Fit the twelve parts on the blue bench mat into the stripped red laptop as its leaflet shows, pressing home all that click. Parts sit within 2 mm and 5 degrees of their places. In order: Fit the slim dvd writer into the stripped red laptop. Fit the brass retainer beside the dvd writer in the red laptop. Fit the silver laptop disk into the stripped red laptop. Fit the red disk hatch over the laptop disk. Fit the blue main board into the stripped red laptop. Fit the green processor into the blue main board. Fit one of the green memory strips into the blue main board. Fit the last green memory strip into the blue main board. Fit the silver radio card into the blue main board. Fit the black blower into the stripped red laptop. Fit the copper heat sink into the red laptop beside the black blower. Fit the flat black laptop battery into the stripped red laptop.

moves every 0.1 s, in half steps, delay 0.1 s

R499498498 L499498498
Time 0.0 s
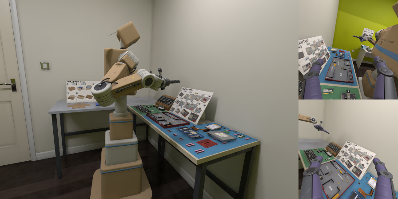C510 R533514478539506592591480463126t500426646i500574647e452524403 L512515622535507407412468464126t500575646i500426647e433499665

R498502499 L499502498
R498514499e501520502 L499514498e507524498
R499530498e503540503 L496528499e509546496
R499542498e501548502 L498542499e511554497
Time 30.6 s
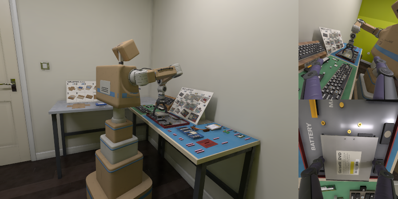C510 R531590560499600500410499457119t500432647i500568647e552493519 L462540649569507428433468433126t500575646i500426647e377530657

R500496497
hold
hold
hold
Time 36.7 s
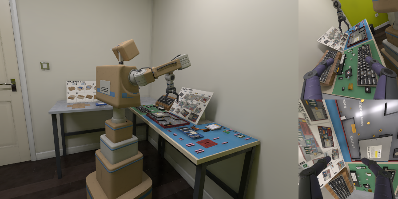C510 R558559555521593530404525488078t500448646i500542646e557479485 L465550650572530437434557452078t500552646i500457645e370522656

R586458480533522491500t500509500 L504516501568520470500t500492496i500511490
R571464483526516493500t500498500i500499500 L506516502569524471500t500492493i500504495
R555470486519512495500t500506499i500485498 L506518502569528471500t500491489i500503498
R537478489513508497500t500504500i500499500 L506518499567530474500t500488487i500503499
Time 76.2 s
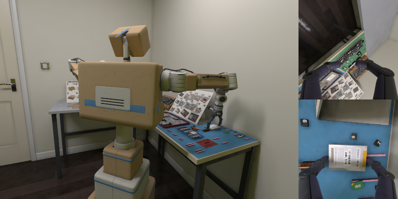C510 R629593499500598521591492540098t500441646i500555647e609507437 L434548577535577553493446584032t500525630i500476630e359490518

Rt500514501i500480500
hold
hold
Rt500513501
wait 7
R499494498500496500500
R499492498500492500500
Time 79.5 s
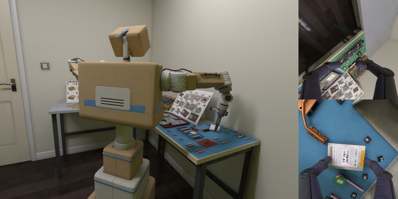C510 R632592496486598514547494588083t500448646i500547647e605506447 L433548577535577553493446584032t500525630i500476630e359490518

hold
R497496497500500500500
hold
hold
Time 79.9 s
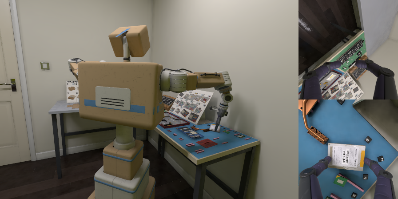C510 R632592496486598514547495588083t500448646i500547647e605506447 L434548577535577553493446584032t500525630i500476630e359490518

hold
Rt500513500i500483499
R499498498t500506500i500492500
R502500499501500497500t500499500i500501500
R501502497503500497500t500498500i500502500
Rt500496500i500505500
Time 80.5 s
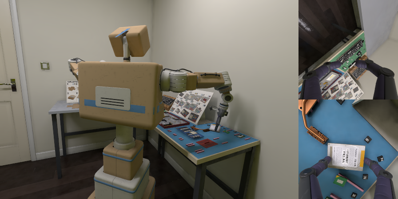C510 R632592496486598514547494588084t500447646i500548647e605506447 L433548577535577553493446584032t500525630i500476630e359490518

R499500498t500489500i500512500
Rt500486500i500512500
Rt500487499
Rt500492499
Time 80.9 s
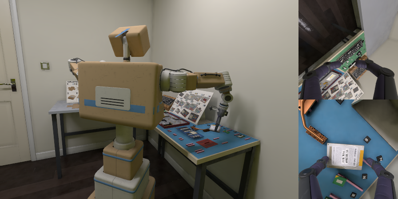C510 R632592496486598515547493588103t500438646i500558647e606506447 L433548577535577553493446584032t500525630i500476630e359490518

Rt500502500
Rt500505501i500501500
Rt500506501
Rt500503500
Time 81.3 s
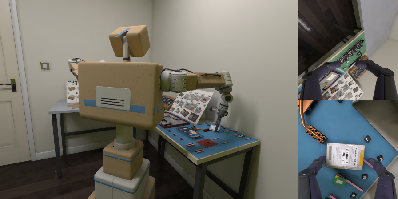C510 R632592496487598515547493588110t500434646i500561647e606506446 L434548577535577553493446584032t500525630i500476630e359490518

Rt500502500
hold
R499492496t500501500
R499484496
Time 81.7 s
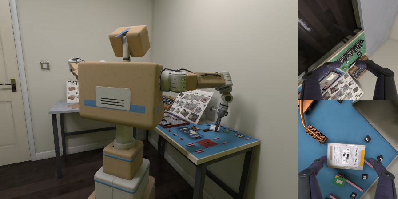C510 R632592496487598515547493588108t500437646i500562647e606506446 L434548577535577553493446584032t500525630i500476630e359490518

R497474497
R497462499
R497464499
R497474499
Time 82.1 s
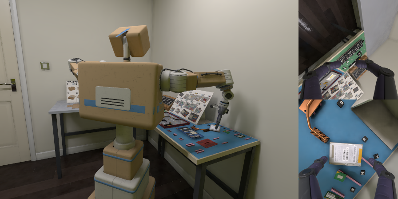C510 R633586496487598515547492588107t500438646i500562647e606504445 L434548577535577553493446584032t500525630i500476630e359490518

R496484500
hold
R497496499
hold
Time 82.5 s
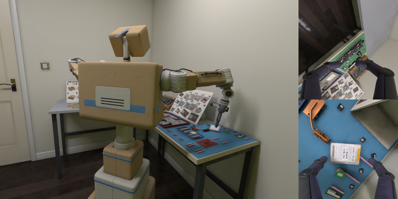C510 R633584496487598515547493588107t500438646i500562647e606502445 L434548577535577553493446584032t500525630i500476630e359490518

hold
R494496489499494498500t500507500i500494500
R489496481499484496500t500512500i500489500
R483496466498470494500i500489500
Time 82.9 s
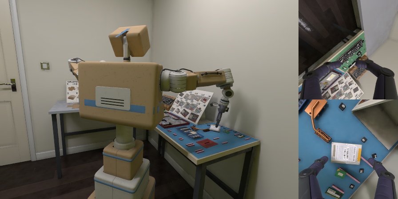C510 R632584495487598514544493590101t500442646i500559647e606502445 L434548577535577553493446584032t500525630i500476630e359490518

R478498453498456494500t500500501i500496500
R476498447497442492500t500510501i500481500
R476498447497432491500t500498500i500498500
R480498463495430493500t500500499
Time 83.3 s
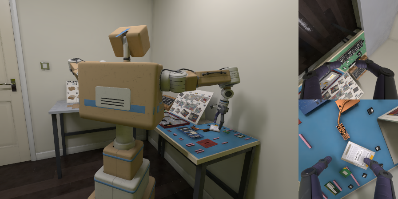C510 R628584485489599508508493599076t500452647i500544647e609500435 L434548577535577553493446584032t500525630i500476630e359490518

R484500480495426493500t500498499e496488512
R494500502493426494500e490484538
R501498519494426496500
R507496538493430498500
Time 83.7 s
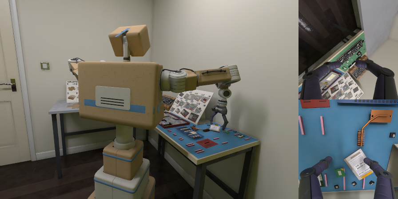C510 R626585482492600499454497589082t500450646i500549647e608498435 L433548577535577553493446584032t500525630i500476630e359490518

R512496549493434498500
R511496547496444500500
R508496540497456499500
R506496528497470499500
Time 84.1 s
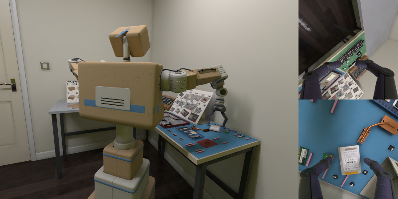C510 R629585491494599492420500560082t500450646i500549647e602498454 L434548577535577553493446584032t500525630i500476630e359490518

R502496516498482501500
R498498507500492500500
R497502499
R499502496e496514508
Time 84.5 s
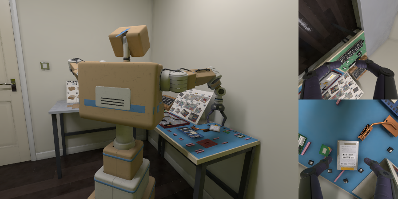C510 R629585495495599490413500550082t500450646i500549647e597500462 L433548577535577553493446584032t500525630i500476630e359490518

R499502496e493520511
R499502496
hold
R497500497
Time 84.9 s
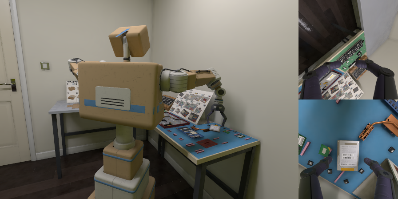C510 R630586495495599490413501550082t500450646i500549647e596502463 L433548577535577553493446584032t500525630i500476630e359490518

hold
hold
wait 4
R496498495
hold
